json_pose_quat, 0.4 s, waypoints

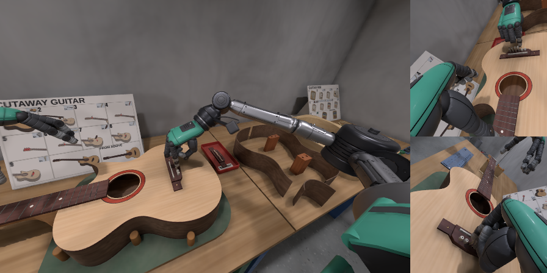R 452 -122 1009, 1 20 -98, 5 98 20, 0, tips 21 44 80, 17 48 124, 6 44 74, -10 40 66, -22 39 60. L 483 154 1102, -6 -27 -96, -53 82 -20, 96, tips 15 12 123, 21 -106 124, 4 -106 125, -13 -107 122, -28 -104 102. Base. Camera 144 -42 1306, 74 -41 -53, -45 -89 6
{"right": {"position": [0.452, -0.122, 1.009], "rotation": [0.002, 0.028, 0.995, 0.098], "gripper": 0.000, "thumb": [0.021, 0.044, 0.080], "index": [0.017, 0.048, 0.124], "middle": [0.006, 0.044, 0.074], "ring": [-0.010, 0.040, 0.066], "little": [-0.022, 0.039, 0.060]}, "left": {"position": [0.483, 0.154, 1.102], "rotation": [0.067, 0.270, -0.952, 0.125], "gripper": 0.096, "thumb": [0.015, 0.012, 0.123], "index": [0.021, -0.106, 0.124], "middle": [0.004, -0.106, 0.125], "ring": [-0.013, -0.107, 0.122], "little": [-0.028, -0.104, 0.102]}, "base": [0.000, 0.000, 0.000]}

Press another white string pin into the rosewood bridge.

{"right": {"position": [0.459, -0.123, 0.992], "rotation": [0.002, 0.027, 0.995, 0.098], "index": [0.017, 0.049, 0.124]}}
